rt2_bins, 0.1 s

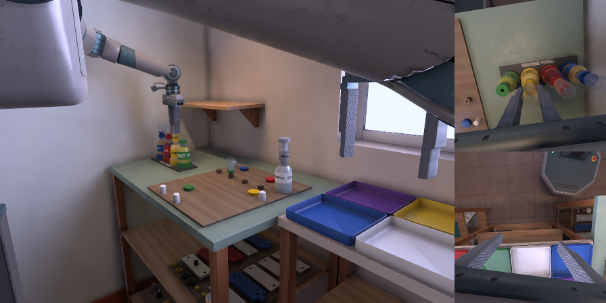R 541 -324 252, 0 0 -100, 0 100 0, 128. L 480 693 169, 0 0 -100, -21 98 0, 32. Base. Camera 133 -619 374, 41 88 -23, 90 -43 -3

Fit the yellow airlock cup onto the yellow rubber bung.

0 128 128 128 128 128 128 0 128 128 128 128 128 128 157 128 128 128
